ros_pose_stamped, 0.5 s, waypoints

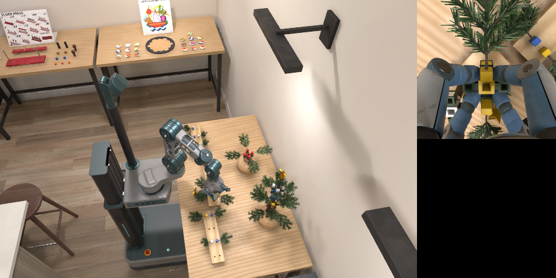R 428 -130 114, 2 -2 -100, -100 -1 -2, 25, tips 0 -22 157, 22 0 157, 0 22 157, -22 0 158. Base. Camera 303 -984 1665, 7 63 -77, 99 -12 -1
pose: {position: {x: 0.4278, y: -0.1302, z: 0.1137}, orientation: {x: -0.712, y: 0.703, z: -0.016, w: 0.001}}
gripper: {position: 0.0251}
thumb: {thumb_x: 0.0000, thumb_y: -0.0222, thumb_z: 0.1566}
index: {index_x: 0.0220, index_y: 0.0000, index_z: 0.1574}
middle: {middle_x: 0.0000, middle_y: 0.0219, middle_z: 0.1572}
ring: {ring_x: -0.0218, ring_y: 0.0000, ring_z: 0.1577}
base: {forward: 0.0000, left: 0.0000, turn_left: 0.000}

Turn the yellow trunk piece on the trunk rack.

pose: {position: {x: 0.4275, y: -0.1296, z: 0.1190}, orientation: {x: -0.711, y: 0.703, z: -0.014, w: 0.003}}
gripper: {position: 0.0105}
thumb: {thumb_x: 0.0000, thumb_y: -0.0163, thumb_z: 0.1543}
index: {index_x: 0.0097, index_y: 0.0000, index_z: 0.1519}
middle: {middle_x: 0.0000, middle_y: 0.0096, middle_z: 0.1516}
ring: {ring_x: -0.0088, ring_y: 0.0000, ring_z: 0.1516}
